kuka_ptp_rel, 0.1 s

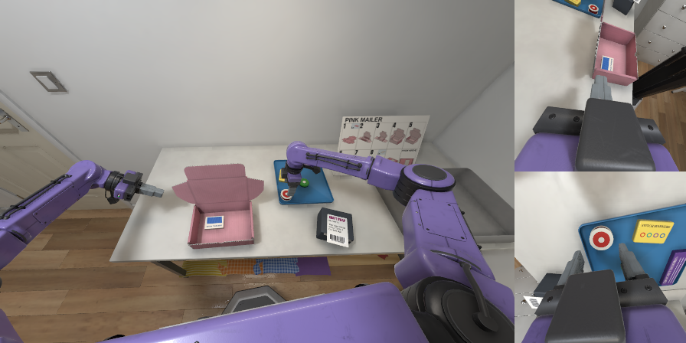R joints 80 46 81 89 -70 -89 -12, 535 -226 87, -1 0 -100, 99 -12 -1, 67. L joints 74 62 90 71 -5 -97 -66, 524 290 183, -12 -83 -54, -99 8 11, 0. Torso joints 815. Base. Head -9 50. Camera 126 -13 726, 63 -10 -77, -16 -99 0

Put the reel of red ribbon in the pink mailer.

; hold
